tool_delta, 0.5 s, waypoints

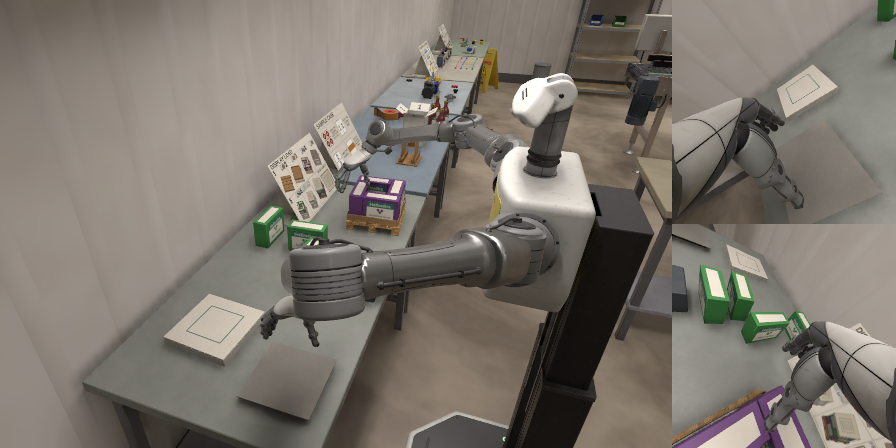R 73 781 1593, 0 100 1, -93 0 -37, 104, tips 9 -10 133, 25 109 136, 7 113 136, -11 113 132. L -107 806 812, 1 100 2, 95 0 -33, 104, tips 9 10 133, 25 -113 135, 7 -112 136, -11 -113 131. Base. Camera 986, 0 51 86, 100 0 0

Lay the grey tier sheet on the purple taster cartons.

R563543509501503433500t499500500i500503499m500500500r500500500 L489498509500502499499t500499500i500500500m500501500r500500500 B500500500
